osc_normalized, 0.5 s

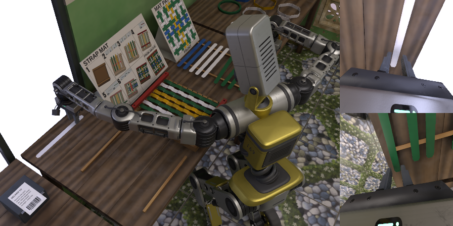R 414 -377 40, 1 -1 -100, 90 44 0, 25. L 486 603 26, 0 0 -100, 88 47 0, 28. Base. Camera -579 691 1206, 58 -30 -76, -47 -89 0

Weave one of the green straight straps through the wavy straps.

[0.001, 0.000, -0.070, 0.007, 0.012, 0.000, 0.54, 0.000, 0.000, 0.000, 0.000, 0.000, 0.000, 0.49, 0.000, 0.000, 0.000]
